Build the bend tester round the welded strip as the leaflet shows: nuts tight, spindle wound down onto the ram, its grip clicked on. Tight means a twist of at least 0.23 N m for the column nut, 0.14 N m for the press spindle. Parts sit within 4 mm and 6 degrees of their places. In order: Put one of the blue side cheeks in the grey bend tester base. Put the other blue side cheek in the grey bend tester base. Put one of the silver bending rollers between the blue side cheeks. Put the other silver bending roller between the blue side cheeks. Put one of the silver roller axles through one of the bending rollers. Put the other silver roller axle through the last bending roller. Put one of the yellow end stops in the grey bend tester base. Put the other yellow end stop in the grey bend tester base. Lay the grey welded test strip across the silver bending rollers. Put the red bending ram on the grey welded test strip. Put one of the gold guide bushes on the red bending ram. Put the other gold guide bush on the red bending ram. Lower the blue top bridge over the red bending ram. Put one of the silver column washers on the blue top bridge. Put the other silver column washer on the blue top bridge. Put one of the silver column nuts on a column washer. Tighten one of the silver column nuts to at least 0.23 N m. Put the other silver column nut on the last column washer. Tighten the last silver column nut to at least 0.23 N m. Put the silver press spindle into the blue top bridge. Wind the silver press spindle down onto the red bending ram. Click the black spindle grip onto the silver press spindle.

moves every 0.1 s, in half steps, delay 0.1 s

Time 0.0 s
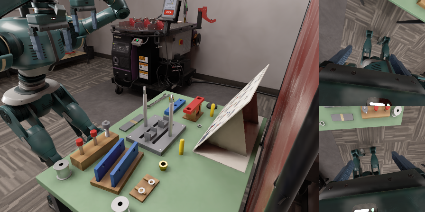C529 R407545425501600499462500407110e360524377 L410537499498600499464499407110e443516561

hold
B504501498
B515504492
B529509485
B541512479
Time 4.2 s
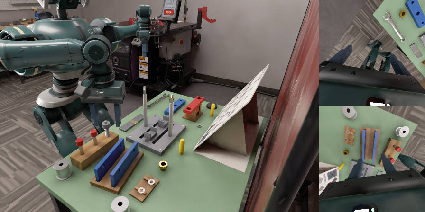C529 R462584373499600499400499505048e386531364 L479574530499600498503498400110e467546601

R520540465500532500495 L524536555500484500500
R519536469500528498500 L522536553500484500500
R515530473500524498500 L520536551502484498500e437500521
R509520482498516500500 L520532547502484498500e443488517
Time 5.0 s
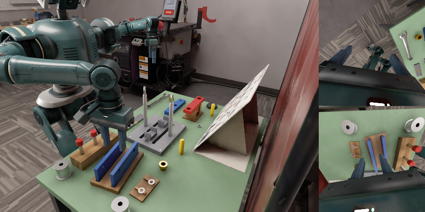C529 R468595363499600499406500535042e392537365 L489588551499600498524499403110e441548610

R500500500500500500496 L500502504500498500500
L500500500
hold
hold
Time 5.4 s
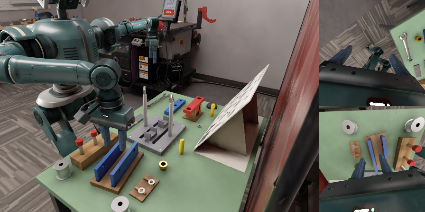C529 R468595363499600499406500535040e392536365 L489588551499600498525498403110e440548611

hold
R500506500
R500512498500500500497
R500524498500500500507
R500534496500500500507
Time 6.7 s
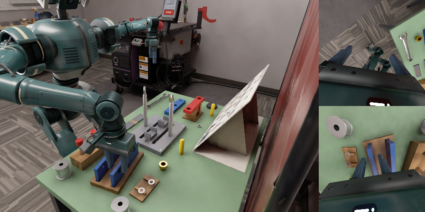C529 R468616362500600499406500534038e393546365 L489588551499600498525498403110e440548611

hold
R500502500
hold
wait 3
R500498500500500500467
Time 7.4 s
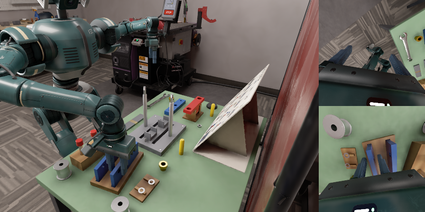C529 R468617362499600499406500534033e394547365 L489588551499600498525498403110e440548611

hold
R500500500
hold
hold
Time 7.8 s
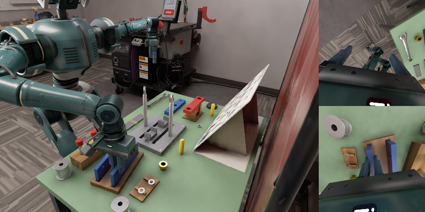C529 R468617362499600499406500534012e394547365 L489588551499600498525498403110e440548611

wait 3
R500496500
R500492500
R502482500
R502474500
R500468502
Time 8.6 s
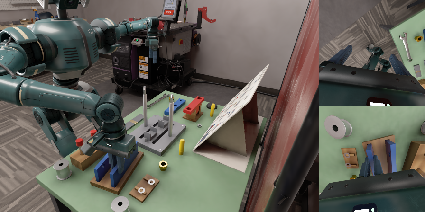C529 R468615362499600498406500534012e393545365 L489588551499600498525498403110e440548611

R500464500
R500462500
R500464500
R500464500e498478500
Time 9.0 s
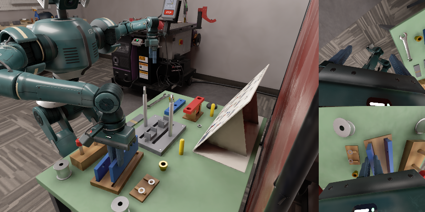C529 R468609362499600498406500534012e393543365 L489588551499600498525498403110e440548611

R500464500
R500468502
R500474502
R500480500502500500500
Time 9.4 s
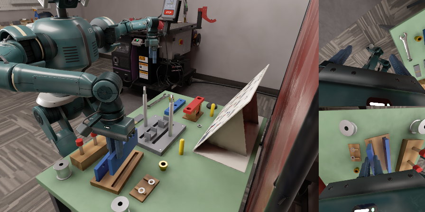C529 R468601362499600498406500534012e392539365 L489588551499600498525498403110e440547611

R500486500
hold
hold
hold
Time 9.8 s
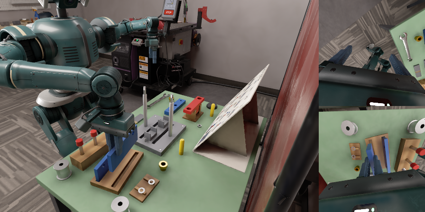C529 R468599362499600499406500534012e392538365 L489588551499600498525498403110e440547611

R502498506
R507498514500502500500
R515498527500506500500
R520498539502506500500
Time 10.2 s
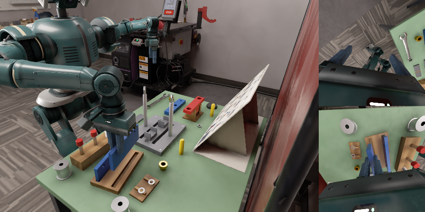C529 R470599365499600498407500537012e394538366 L489588551499600498525498403110e440547611

R524498549502506498500
R528498553502508498500
R531498557500508500500
R531498557500508500500
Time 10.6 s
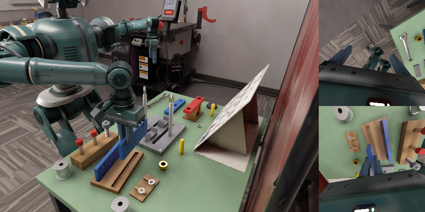C529 R476599376499600499409500542012e400538369 L489588551499600498525499403110e440547611

R528498555502508500500
R528498555502508500500
R530498555502510500500
R530498555500510498500
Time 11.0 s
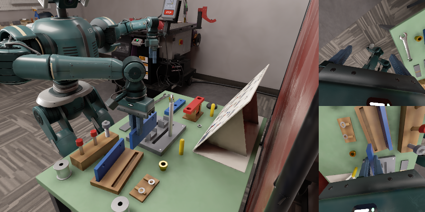C529 R483599388499600499412499548012e408538373 L489588551499600498525499403110e440547611

R526498549500508498500e529492523
R520498543502506500500
R513496529502504500500
R509496518
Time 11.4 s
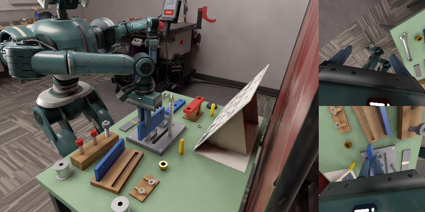C529 R488599398499600499415499552012e414537378 L489588551499600498525498403110e440548611

R504498508
hold
hold
hold
R504498506
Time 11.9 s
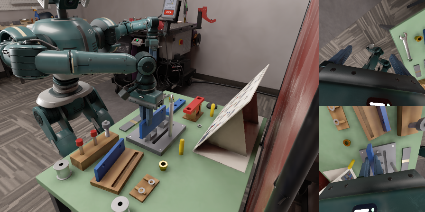C529 R488599399499600499415500552012e414537378 L489588551499600498525498403110e440548611

R511500512
R517500519
R523498525
R527498531
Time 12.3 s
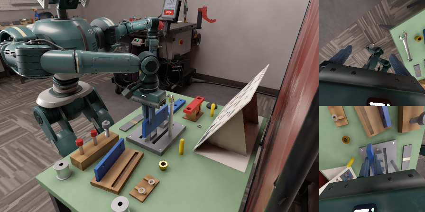C529 R491599402499600499415499552012e417537380 L489588551499600498525499403110e440548611

R529502533502502498500
R527508531
R523514525
R515526515
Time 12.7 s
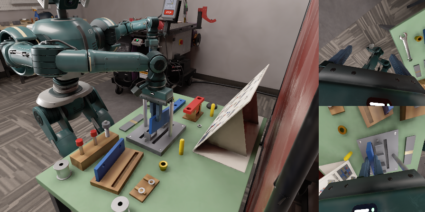C529 R497601408499600500415500553012e423538386 L489588551499600498525499403110e440548611

R504538506
R500538500
R498530500
R500520502
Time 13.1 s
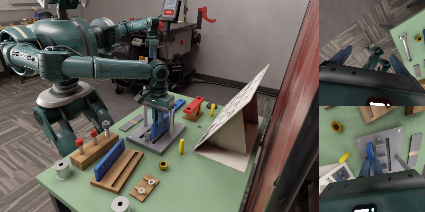C529 R498609410500600500415500553012e425543388 L489588551499600498525499403110e440548611

R500514502
R500508500
R500506500
R500506500
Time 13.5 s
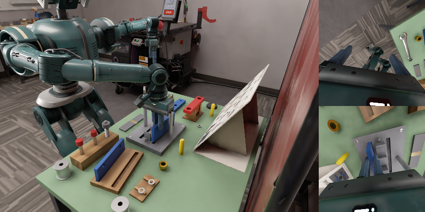C529 R498611410501600501415500553012e425545388 L489588551499600498525498403110e440548611

hold
hold
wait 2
R500504500
R500506500
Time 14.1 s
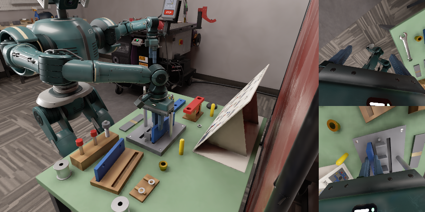C529 R498612410500600501415500553012e425545388 L489588551499600498525498403110e440548611

R500508500
R500508500496500502500
R500506500
R500504500
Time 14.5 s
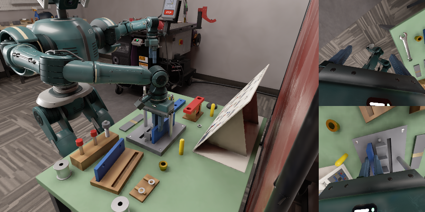C529 R499613410500600500415500553011e425545388 L489588551499600498525498403110e440548611

R500504500
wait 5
R498504502
hold
hold
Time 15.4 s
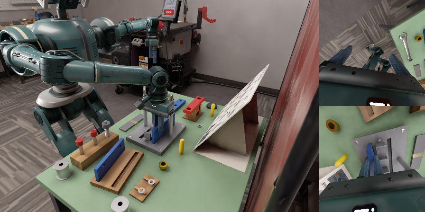C529 R498613410500600500415501553012e425545388 L489588551499600498525498403110e440548611

R498504502500498502500
hold
R496506502
hold
R498508502
R498510500
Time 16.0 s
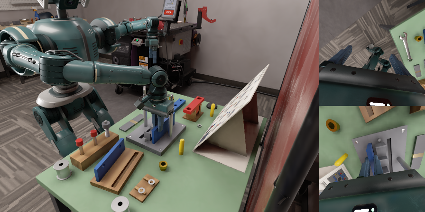C529 R498613410501600499415501553012e425545388 L489588551499600498525498403110e440548611

hold
hold
R498506500
R498504500
R498502500
R498500500
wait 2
R498502500
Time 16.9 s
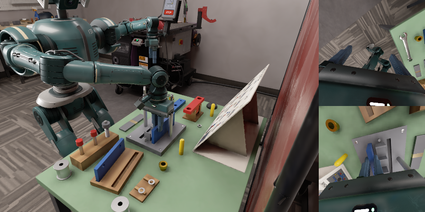C529 R498613410500600500415500553012e425545388 L489588551499600498525498403110e440548611

R498504500
R498506500
R498508500
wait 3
R498506500
R498502500
hold
hold
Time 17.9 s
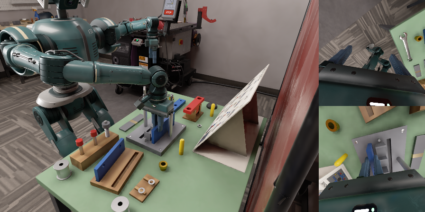C529 R498613410500600500415500553012e425546388 L489588551499600498525498403110e440548611

R498498500
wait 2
R498498500
hold
R498498502
hold
R498500500
